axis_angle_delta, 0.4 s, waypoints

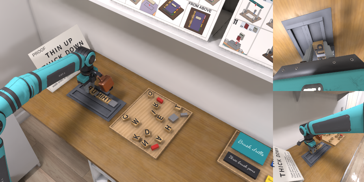R 737 15 39, -1 0 -100, 100 -8 -1, 33. Base. Camera 13 -717 1137, 57 34 -75, 52 -85 1

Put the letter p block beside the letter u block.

position: 0.0 -0.1 -0.2; rotation: -0.78 -0.63 0.03 0.1; gripper: 2.8
